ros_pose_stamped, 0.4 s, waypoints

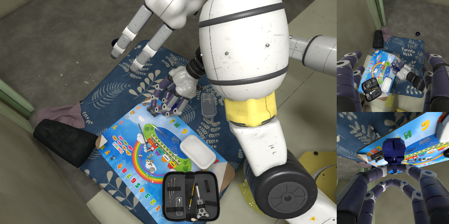R 985 -63 474, 53 49 -69, -59 80 11, 10, tips 30 -11 234, 29 24 233, -29 10 233, -29 -9 233. L 946 -46 975, 58 -8 -81, -16 -99 -1, 202, tips 29 117 235, 29 -117 235, -29 -117 235, -29 117 235. Camera 683 406 1454, 23 -41 -88, -94 -33 -9
right_pose: {position: {x: 0.9853, y: -0.0627, z: 0.4740}, orientation: {x: -0.265, y: 0.880, z: 0.172, w: 0.356}}
right_gripper: {position: 0.0100}
right_thumb: {thumb_x: 0.0296, thumb_y: -0.0112, thumb_z: 0.2336}
right_index: {index_x: 0.0295, index_y: 0.0244, index_z: 0.2335}
right_middle: {middle_x: -0.0295, middle_y: 0.0096, middle_z: 0.2327}
right_ring: {ring_x: -0.0295, ring_y: -0.0091, ring_z: 0.2329}
left_pose: {position: {x: 0.9461, y: -0.0456, z: 0.9751}, orientation: {x: 0.949, y: -0.077, z: 0.304, w: 0.019}}
left_gripper: {position: 0.2017}
left_thumb: {thumb_x: 0.0295, thumb_y: 0.1168, thumb_z: 0.2345}
left_index: {index_x: 0.0295, index_y: -0.1168, index_z: 0.2345}
left_middle: {middle_x: -0.0295, middle_y: -0.1168, middle_z: 0.2345}
left_ring: {ring_x: -0.0295, ring_y: 0.1168, ring_z: 0.2345}

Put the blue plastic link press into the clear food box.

right_pose: {position: {x: 0.9004, y: -0.1708, z: 0.4624}, orientation: {x: -0.437, y: 0.772, z: 0.293, w: 0.356}}
right_gripper: {position: 0.0000}
right_thumb: {thumb_x: 0.0296, thumb_y: 0.0138, thumb_z: 0.2207}
right_index: {index_x: 0.0315, index_y: -0.0146, index_z: 0.2145}
right_middle: {middle_x: -0.0295, middle_y: -0.0262, middle_z: 0.2128}
right_ring: {ring_x: -0.0295, ring_y: 0.0267, ring_z: 0.2121}
left_pose: {position: {x: 0.9463, y: -0.0457, z: 0.9740}, orientation: {x: 0.950, y: -0.076, z: 0.301, w: 0.017}}
